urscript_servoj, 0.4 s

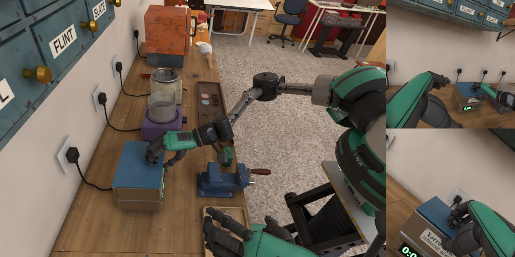R joints 72 38 -77 98 14 -53 69, 639 -68 143, 49 8 -87, 85 15 50, 38, tips 15 26 124, 21 78 125, 4 80 126, -12 74 122, -28 75 109. L joints 21 49 8 126 78 -65 49, 467 187 309, 17 -79 -59, -98 -5 -21, 96, tips 15 12 123, 21 -106 124, 4 -106 125, -13 -107 122, -28 -104 102. Torso joints 320. Camera 588 376 686, -7 -75 -66, -100 1 8
servoj([1.2574, 0.6635, -1.3495, 1.7141, 0.2496, -0.9247, 1.1976]) # right
rq_move(153) # right
set_thumb([0.015, 0.026, 0.124]) # right
set_index([0.021, 0.078, 0.125]) # right
set_middle([0.004, 0.080, 0.126]) # right
set_ring([-0.012, 0.074, 0.122]) # right
set_little([-0.028, 0.075, 0.109]) # right
servoj([0.3624, 0.8537, 0.1466, 2.1972, 1.3564, -1.1310, 0.8478]) # left
rq_move(0) # left
set_thumb([0.015, 0.012, 0.123]) # left
set_index([0.021, -0.106, 0.124]) # left
set_middle([0.004, -0.106, 0.125]) # left
set_ring([-0.013, -0.107, 0.122]) # left
set_little([-0.028, -0.104, 0.102]) # left
set_torso([0.320])

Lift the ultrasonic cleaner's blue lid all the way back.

servoj([1.3073, 0.6499, -1.3440, 1.6906, 0.3716, -0.9536, 1.1231]) # right
rq_move(200) # right
set_thumb([0.016, 0.034, 0.122]) # right
set_index([0.021, 0.073, 0.125]) # right
set_middle([0.004, 0.075, 0.125]) # right
set_ring([-0.012, 0.071, 0.122]) # right
set_little([-0.028, 0.074, 0.109]) # right
servoj([0.3620, 0.8538, 0.1471, 2.1981, 1.3563, -1.1311, 0.8484]) # left
